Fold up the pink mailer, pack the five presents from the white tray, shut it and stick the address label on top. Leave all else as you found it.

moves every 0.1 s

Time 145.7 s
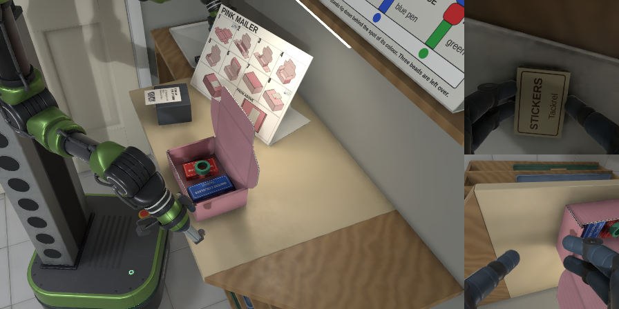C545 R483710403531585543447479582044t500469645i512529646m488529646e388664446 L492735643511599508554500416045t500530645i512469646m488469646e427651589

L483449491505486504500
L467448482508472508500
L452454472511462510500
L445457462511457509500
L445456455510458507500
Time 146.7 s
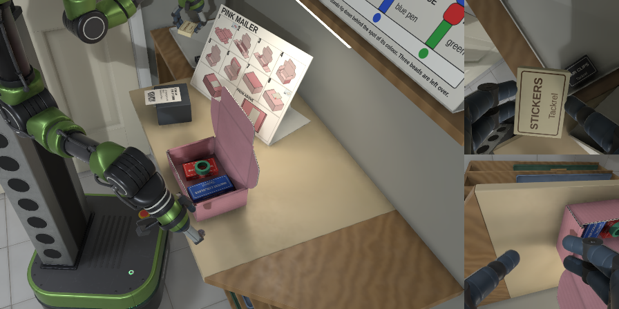C545 R483710402531585543447478582044t500469645i512529646m488529646e388664446 L463701611484596521594522473044t500530645i512469646m488469646e395664548

L488488420494513510500
L496499418493523511500
L502506417492529510500
L507511418492530509500
L510512419493529506500
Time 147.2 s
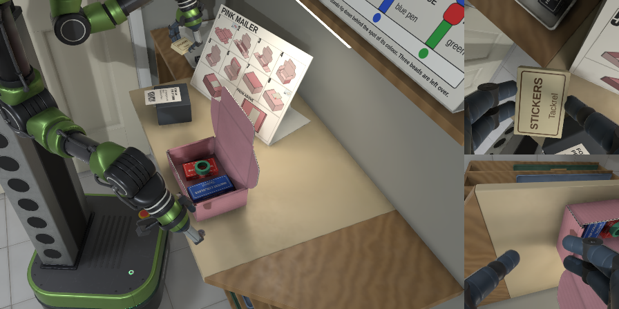C545 R483710402531585543447478582044t500469645i512529646m488529646e388664446 L463701579477595520577530444044t500530645i512469646m488469646e385663545

L511512419494525503500
L510511419495522500500
L508509419495517498500
L505507419495513496500
L502505418494509494500
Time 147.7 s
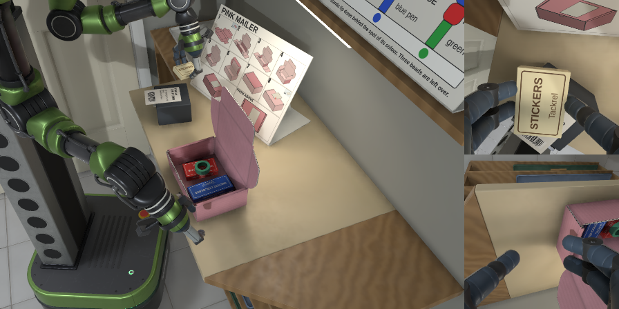C545 R483710402531585543447478582044t500469645i512529646m488529646e388664446 L468705547483597520560526424044t500530645i512469646m488469646e382663550

L501503418493506492500
L501502418492503491500
L502502418490502490500
L504503417489501490500
L506504417489501490500
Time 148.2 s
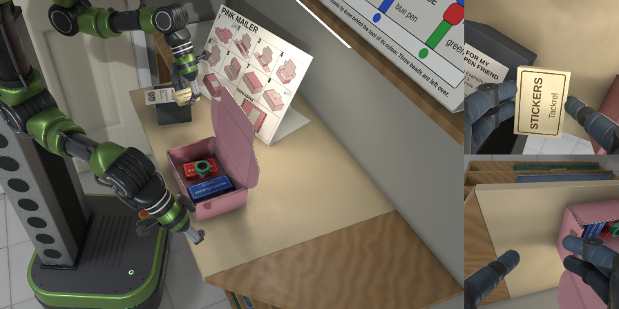C545 R483710402531585543447478582044t500469645i512529646m488529646e388664446 L470706518495599512559513420044t500530645i512469646m488469646e383663557

L508506417489501491500
L511507418490502492500
L514510418491504493500
L517512419493505494500
L520514420496507494500
